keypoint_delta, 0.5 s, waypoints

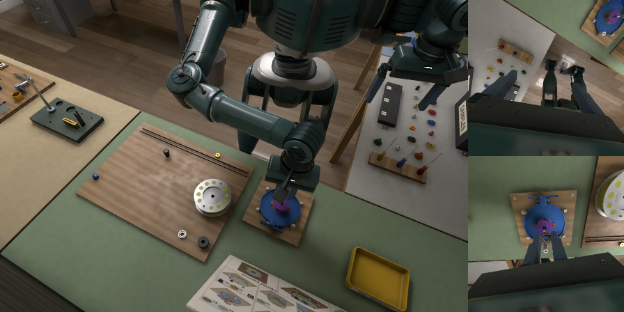R 141 583 304, 0 100 1, -96 0 28, 21. L 390 405 456, 0 100 0, -98 0 19, 110. Base. Camera 681, 2 81 58, 100 -2 0

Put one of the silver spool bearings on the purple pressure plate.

R502506499489500501511500495 L500500500 B499500500
